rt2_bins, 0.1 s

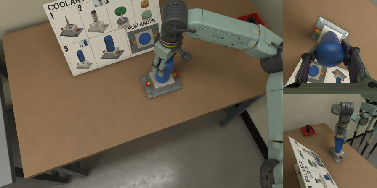R 670 272 148, 0 0 -100, -62 79 0, 58. Base. Camera 260 433 883, 38 -7 -92, -16 -99 1

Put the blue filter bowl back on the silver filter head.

0 128 128 127 128 128 128 152 128 128 128
